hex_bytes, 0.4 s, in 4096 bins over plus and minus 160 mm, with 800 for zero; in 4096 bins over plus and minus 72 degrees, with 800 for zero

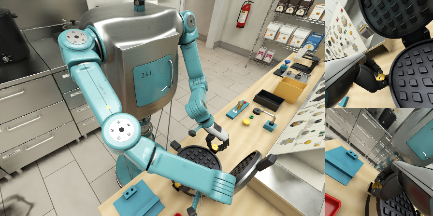R 79 605 257, -4 100 5, -59 -7 80, 19, tips 15 30 123, 21 62 124, 3 65 124. L 256 605 418, 7 100 -2, -96 7 26, 20, tips 16 -28 124, 21 -63 125, 4 -64 125. Base. Camera 1495, 3 67 74, 100 -4 0

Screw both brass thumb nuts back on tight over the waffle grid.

7E78077FE8017ABCD5F227E36F388E80989D84B80086581E80A80E80C7FB84BC9DEF27D591288F8067498607FE79A834800800800
